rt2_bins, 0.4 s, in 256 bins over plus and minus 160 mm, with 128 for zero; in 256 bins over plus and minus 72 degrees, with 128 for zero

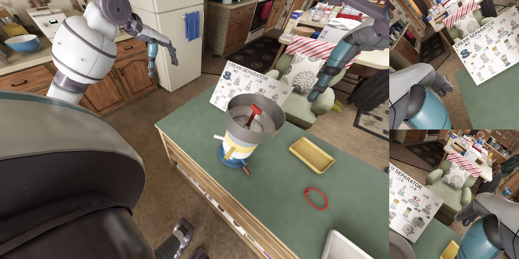R 648 0 1232, 0 0 -100, 100 0 0, 119, tips 21 -13 152, 30 130 154, 6 130 155. L 505 541 1150, 0 0 -100, -100 0 0, 119, tips 21 13 152, 30 -130 154, 6 -130 154. Base. Head 42 53. Camera 164 50 1448, 45 40 -80, 66 -75 0

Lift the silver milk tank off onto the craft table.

0 128 128 128 128 128 128 0 128 128 128 128 128 128 128 128 128 128 128 128 128 128 128 0 128 128 128 128 128 128 128 128 128 96 170 128 128 128
